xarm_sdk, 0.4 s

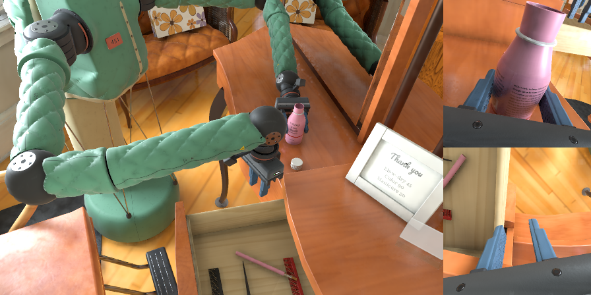R 840 -370 125, 0 0 -100, -84 55 0, 33. L 854 -38 58, 44 -88 -21, -89 -45 0, 55. Camera 989 -932 841, -29 64 -71, 91 42 1
right.set_servo_cartesian([839.7, -369.7, 124.5, -180.0, -0.1, -123.2])
right.set_gripper_position(255)
left.set_servo_cartesian([853.9, -38.0, 58.1, 179.2, -78.1, -62.7])
left.set_gripper_position(427)

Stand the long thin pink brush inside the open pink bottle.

right.set_servo_cartesian([836.7, -422.8, 128.7, -180.0, -0.2, -147.5])
right.set_gripper_position(224)
left.set_servo_cartesian([854.1, -38.1, 58.1, 179.3, -78.1, -62.7])
left.set_gripper_position(346)
